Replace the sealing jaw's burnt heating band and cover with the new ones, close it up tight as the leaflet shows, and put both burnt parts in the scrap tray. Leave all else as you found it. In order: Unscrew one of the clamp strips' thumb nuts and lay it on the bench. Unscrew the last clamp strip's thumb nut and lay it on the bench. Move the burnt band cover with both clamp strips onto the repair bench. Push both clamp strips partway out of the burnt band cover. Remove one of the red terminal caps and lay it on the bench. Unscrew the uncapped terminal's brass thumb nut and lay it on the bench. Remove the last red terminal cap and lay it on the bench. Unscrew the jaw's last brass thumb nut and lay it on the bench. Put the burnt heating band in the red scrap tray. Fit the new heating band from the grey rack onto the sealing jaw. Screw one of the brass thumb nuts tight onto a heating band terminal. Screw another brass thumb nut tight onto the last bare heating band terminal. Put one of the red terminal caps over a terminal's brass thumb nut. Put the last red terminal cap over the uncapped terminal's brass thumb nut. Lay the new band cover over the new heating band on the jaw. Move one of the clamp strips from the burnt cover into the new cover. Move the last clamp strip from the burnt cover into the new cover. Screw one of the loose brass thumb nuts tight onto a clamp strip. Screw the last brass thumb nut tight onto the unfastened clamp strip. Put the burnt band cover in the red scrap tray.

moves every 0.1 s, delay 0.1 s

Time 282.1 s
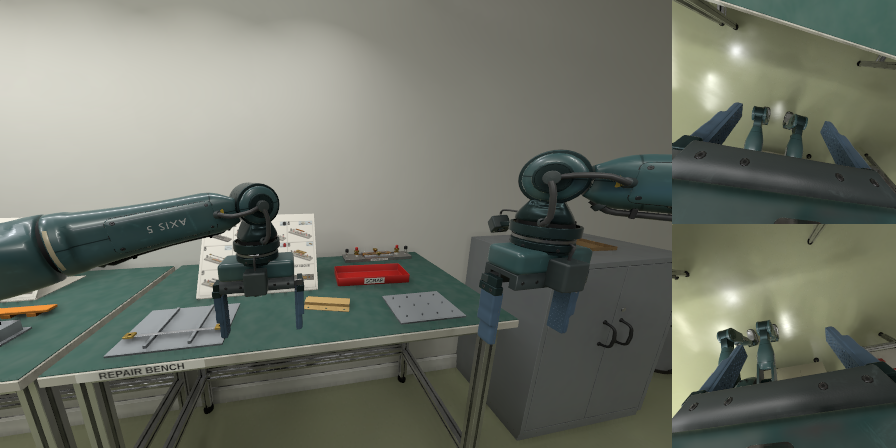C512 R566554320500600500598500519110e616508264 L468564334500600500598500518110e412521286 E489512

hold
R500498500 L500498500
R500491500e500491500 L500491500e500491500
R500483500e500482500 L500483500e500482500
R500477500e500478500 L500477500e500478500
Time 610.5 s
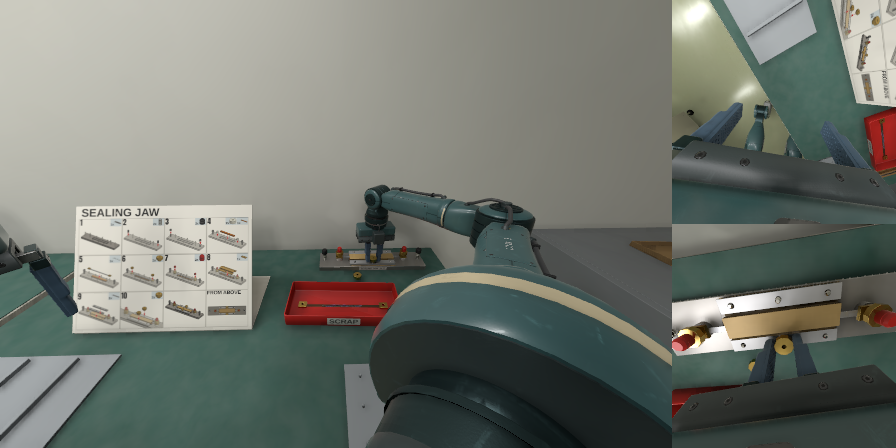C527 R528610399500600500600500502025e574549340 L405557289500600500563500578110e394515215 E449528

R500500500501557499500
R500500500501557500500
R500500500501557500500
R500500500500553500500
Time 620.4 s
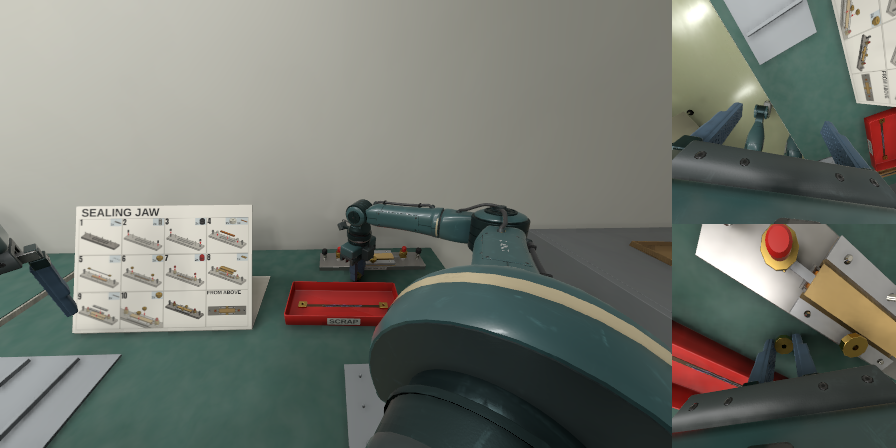C527 R515616386500600500569500572025e573551340 L405557289500600500563500578110e394515215 E449528

R501483503499483500500
R506474512499469500500
R511470522500456500500
R514475529500451501500
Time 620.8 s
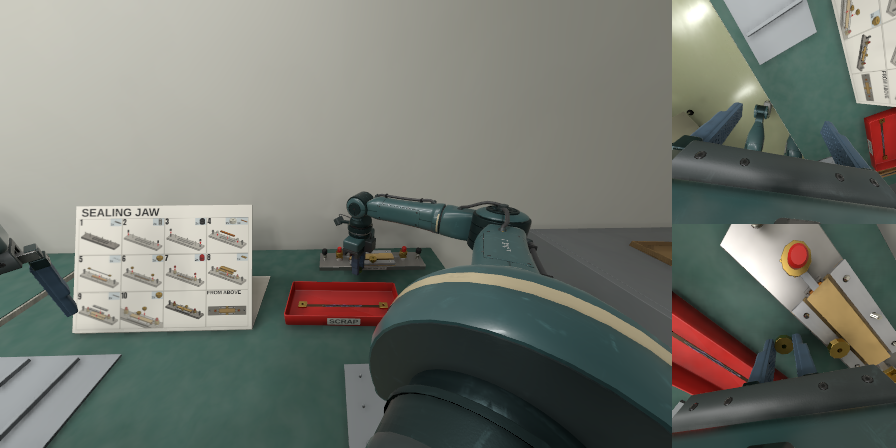C527 R516609388500600500547500588025e573550340 L405557289500600500563500578110e394515215 E449528

R516484533500452500500
R517492536500452500500
R517498537500453500500
R514504531501459500500
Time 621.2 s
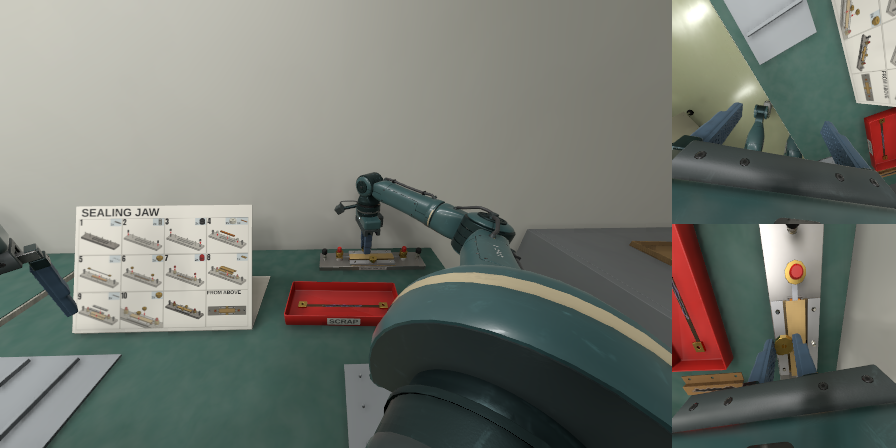C527 R523601403499600499475501597025e567555343 L405557289500600500563500578110e394515215 E449528

R510508521501469499500
R506508512501480499500
R502504505
hold
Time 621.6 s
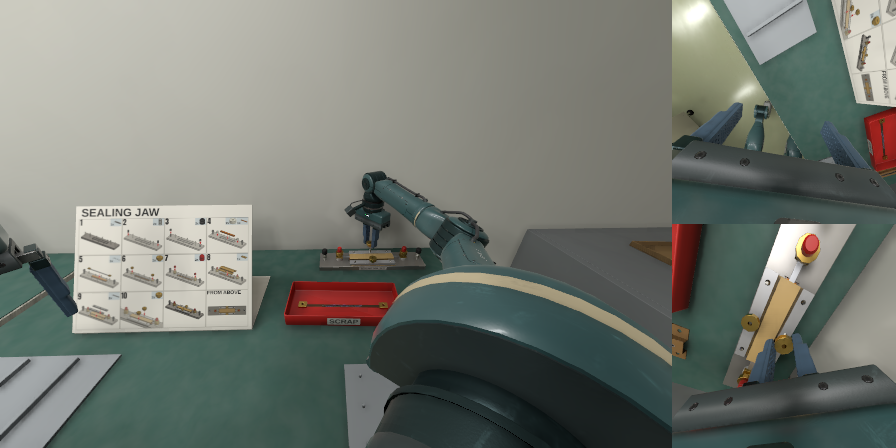C527 R527604412500600499433500574025e560559346 L405557289500600500563500578110e394515215 E449528

R500500500
hold
R500502500
R501504501
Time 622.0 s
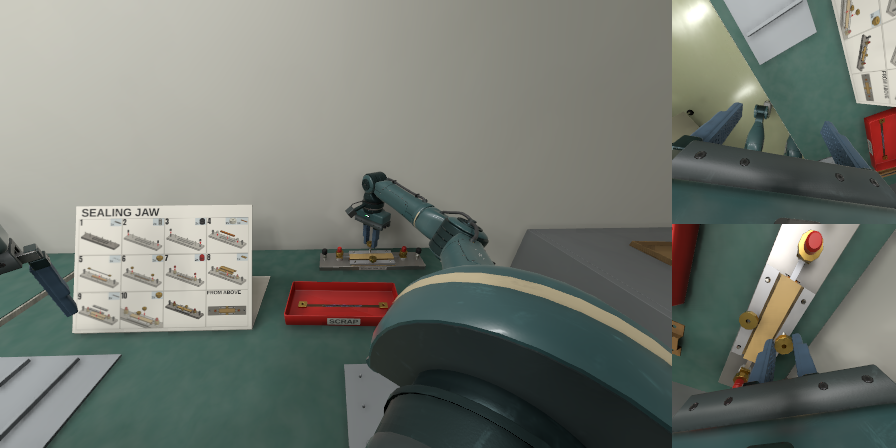C527 R528604413500600500432500573025e560559346 L405557289500600500563500578110e394515215 E449528

R501506501
R500507500
R500505499
R500502500
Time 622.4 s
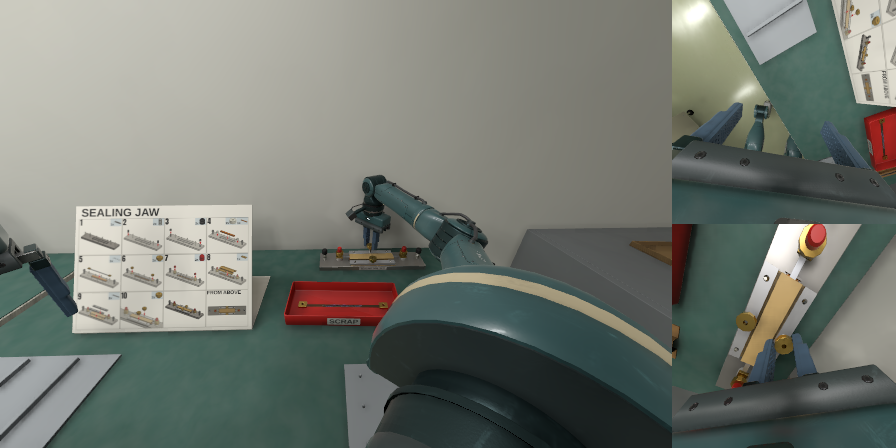C527 R528607413500600500432500573025e560560345 L405557289500600500563500578110e394515215 E449528

hold
hold
hold
R500503500
R500505500
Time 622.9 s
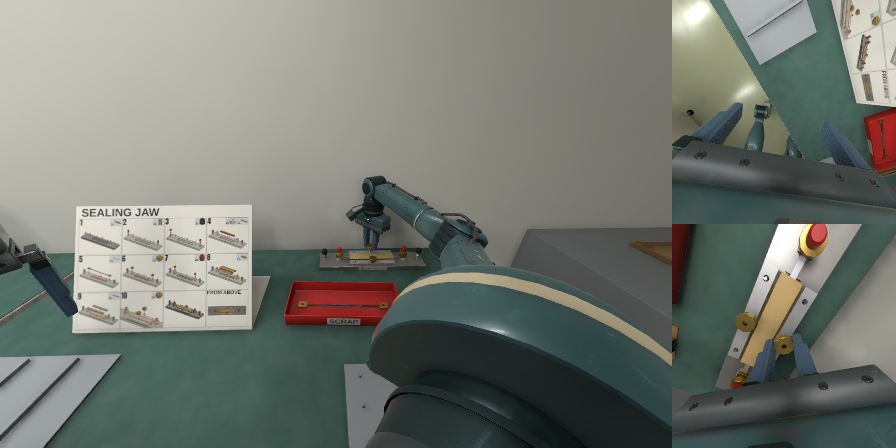C527 R528607413500600500432500573025e560560345 L405557289500600500563500578110e394515215 E449528

R500504500
R500502500500504500500
R500501500500524500500
R500500500501546500500
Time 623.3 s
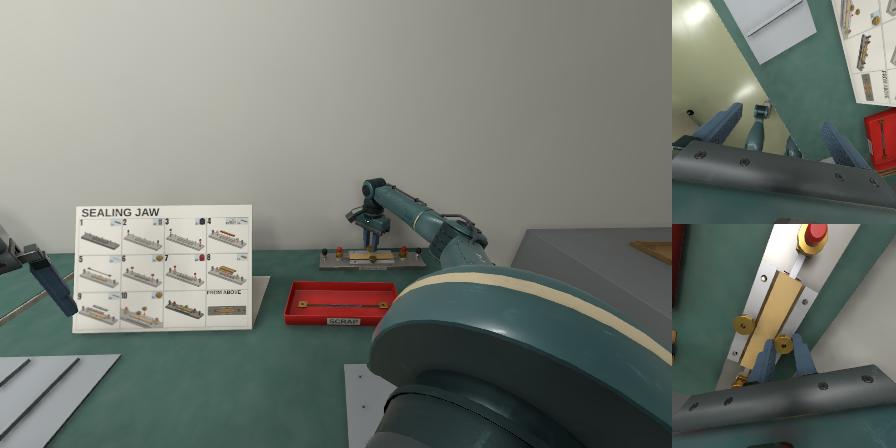C527 R528609413500600500438500578024e560560345 L405557289500600500563500578110e394515215 E449528

R499500500501555500500
R499501500500557500500
R499501500500557500500e499500500
R499501500501557500500
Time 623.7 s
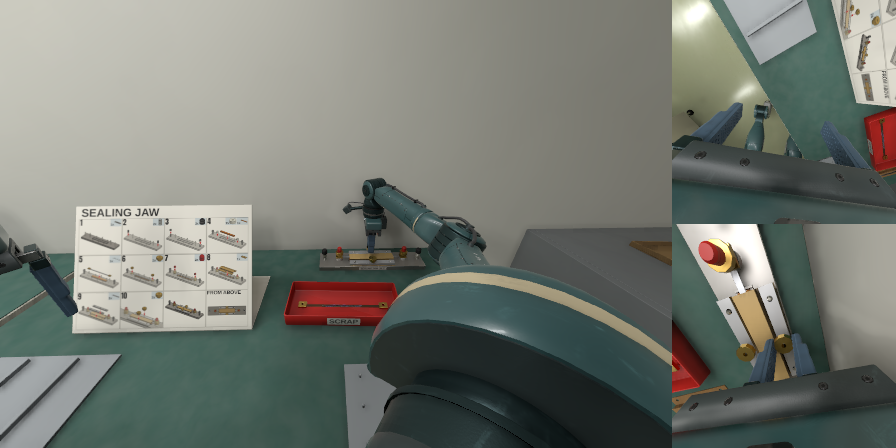C527 R528609413500600500516500599024e559562345 L405557289500600500563500578110e394515215 E449528

R499501500501557500500
R499501500500557500500
R499501501501557500500
R499501501501557499500
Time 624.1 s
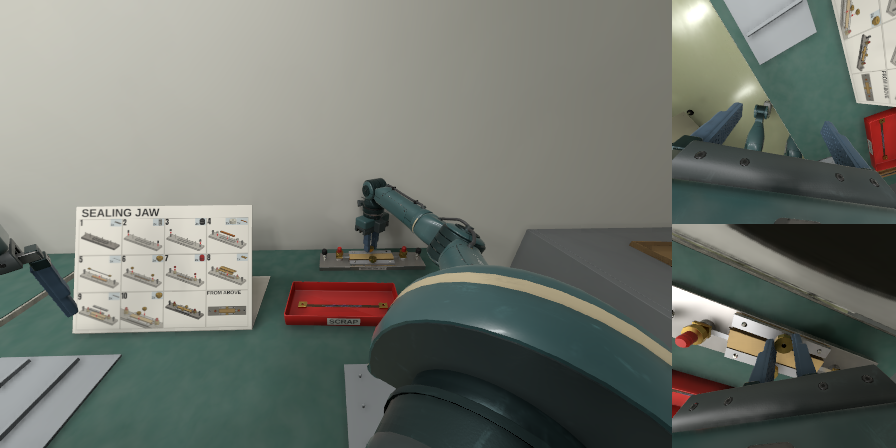C527 R528609413500600500586500550024e559562345 L405557289500600500563500578110e394515215 E449528

R499501501501557499500
R499500501501557500500
R500500501501557500500
R500500501501557500500
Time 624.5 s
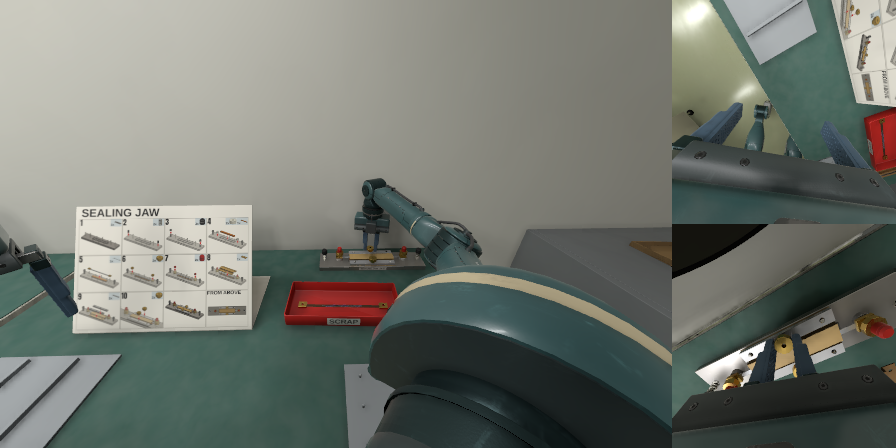C527 R528609413500600500594500466023e558564345 L405557289500600500563500578110e394515215 E449528

R500500501501557499500e499502500
R500500501501557499500
R500500500501557499500
R500501500501550499510
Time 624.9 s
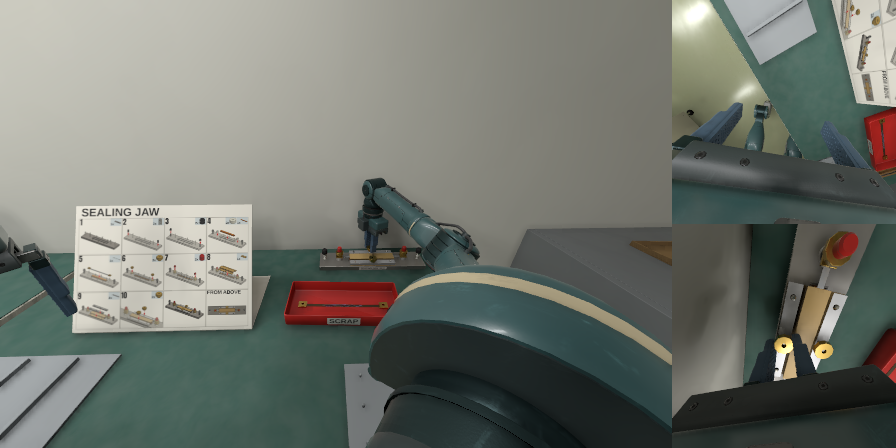C527 R528609413500600500534500406024e557565345 L405557289500600500563500578110e394514215 E449528

R500501500500509500509
R500500500500465500500
R500499500500446500500
R500500500500443500500
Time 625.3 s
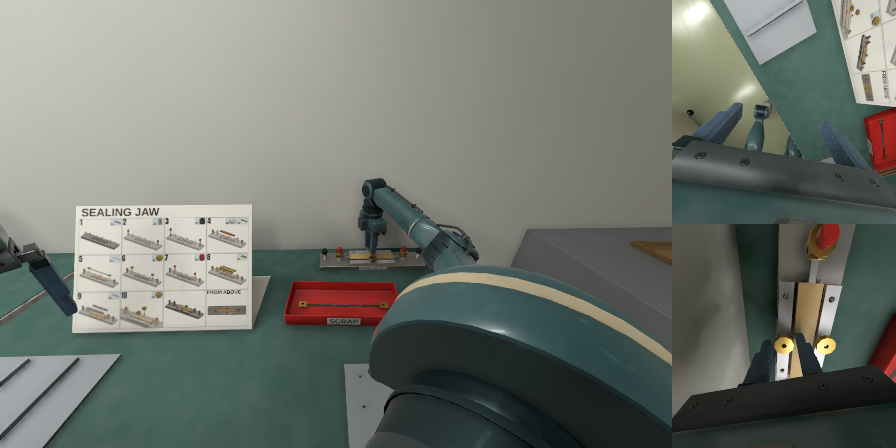C527 R528609413500600500540500408033e557566345 L405557289500600500563500578110e394514215 E449528

R500500501499443500500
R500500500499443500500
R500500500499443501500
R501500500499443501500
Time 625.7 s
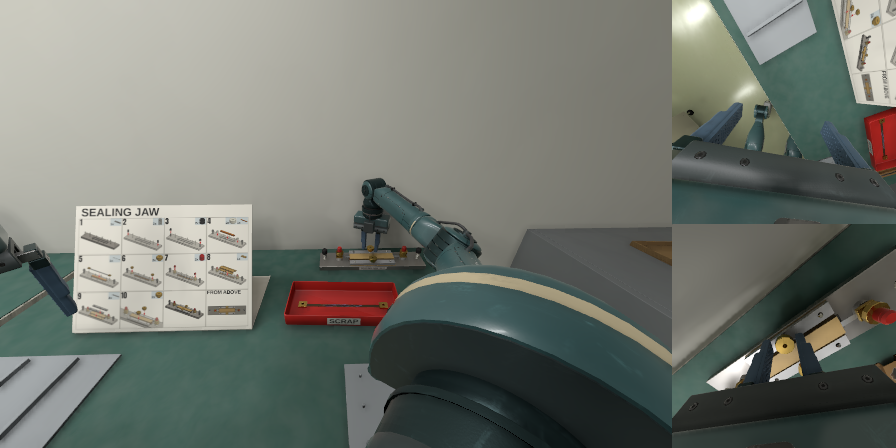C527 R528609413500600500596500473033e558564345 L405557289500600500563500578110e394514215 E449528

R500500500500443500500
R500500500500443500500
R500500500499443500500
R500500500499443500500
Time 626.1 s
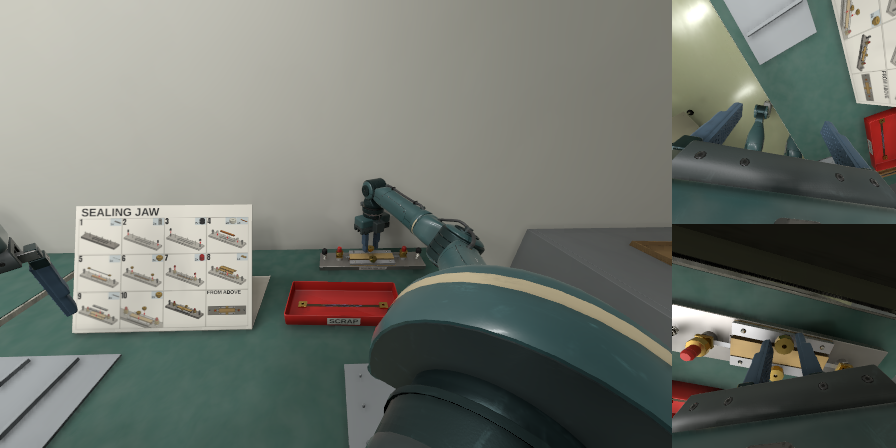C527 R528609413500600500582500557033e559563345 L405557289500600500563500578110e394514215 E449528

R500500500499443500500
R500500500500443501500
R500500500500443501500e504494500
R500500500500443500500
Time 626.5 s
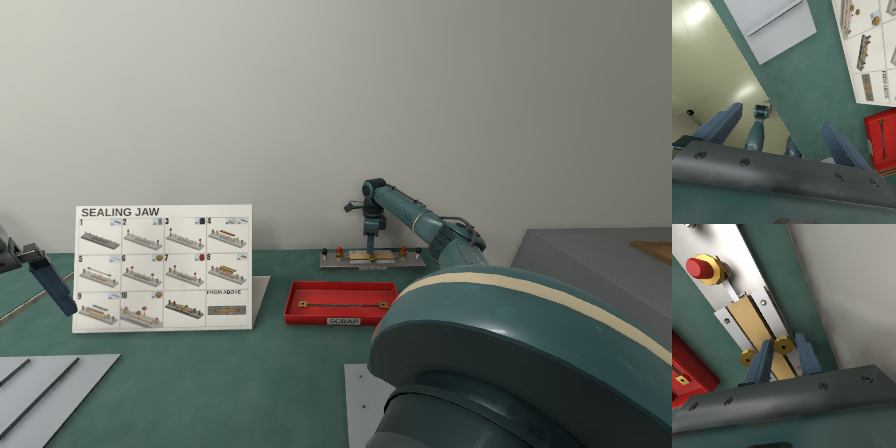C527 R528609413500600500509500600033e559562345 L405557289500600500563500578110e394514215 E449528

R500499500499443500500
R500500500499451500486
R500501500500492500500
R500500500501535500500
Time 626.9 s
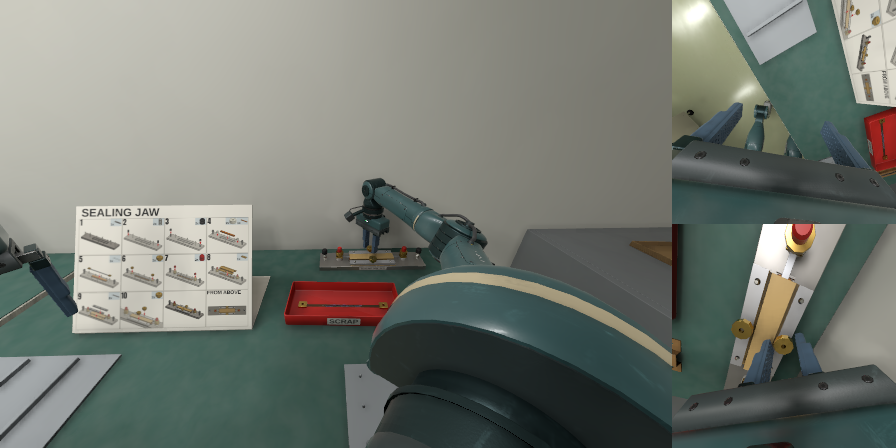C527 R528609413500600500441500581027e560560345 L405557289500600500563500578110e394515215 E449528

R500500500501554500500
R500500500501557500500
R500500500501557500500
R499500500501557500500
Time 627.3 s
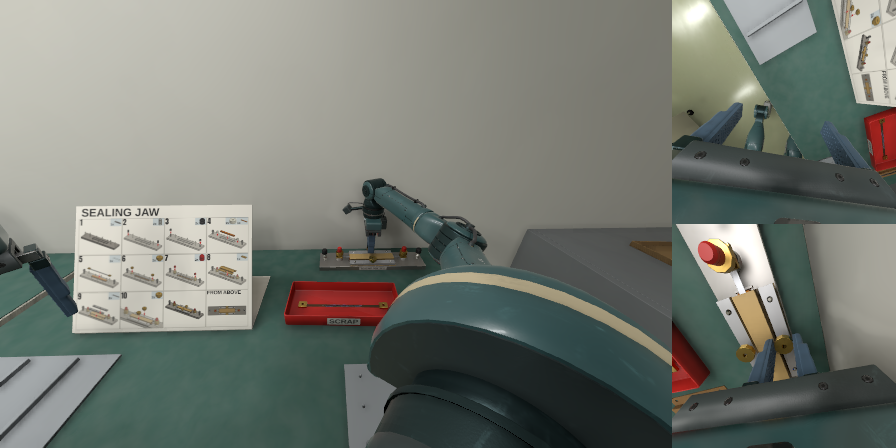C527 R528609413500600500516500599025e560561345 L405557289500600500563500578110e394515215 E449528

R499500500500557499500
R500500500500557499500e499500500
R500500500501557500500
R500500500501557500500
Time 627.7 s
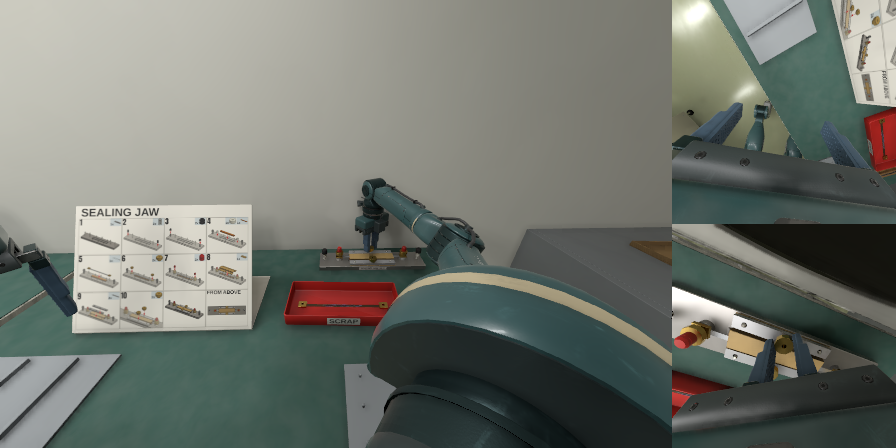C527 R528609413500600499586500551025e559562345 L405557289500600500563500578110e394514215 E449528

R499500500501557499500
R499500500501557499500
R499500500501557499500
R500500500500557500500
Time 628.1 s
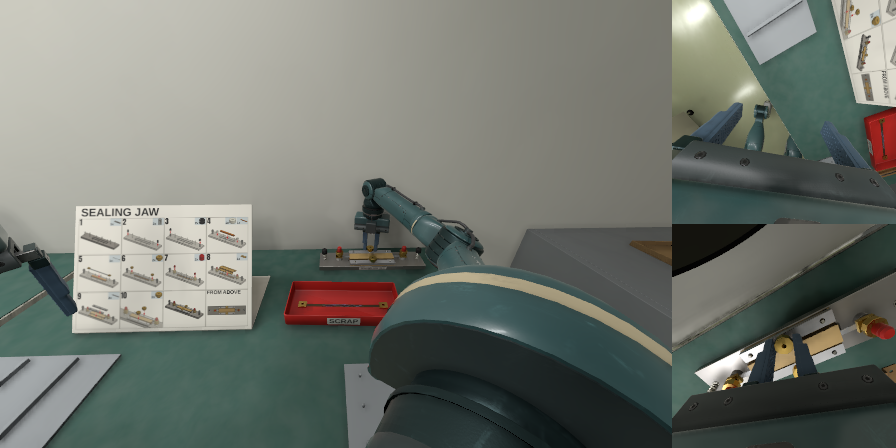C527 R528609413500600500594500466025e558564345 L405557289500600500563500578110e394514215 E449528

R500500500500557500500
R499500500501558500500
R499500500501557500500
R499500500501553500500
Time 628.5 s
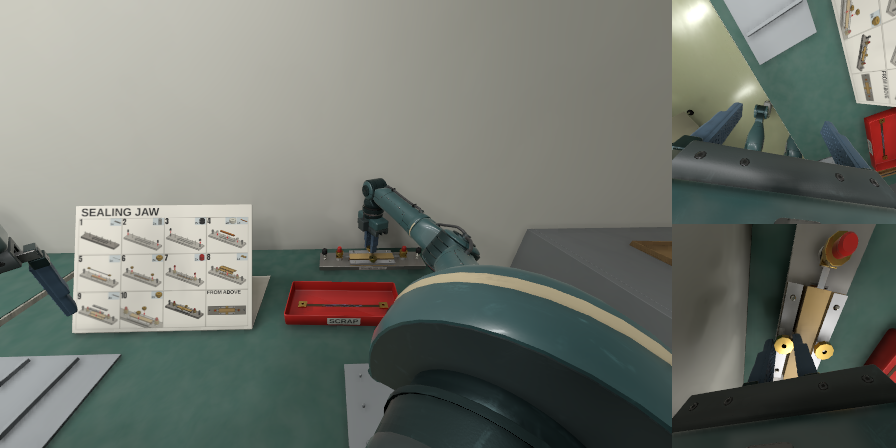C527 R528609413500600500534500406025e557566345 L405557289500600500563500578110e394514215 E449528

R499500500500533500500
R499500500500511500500
hold
hold
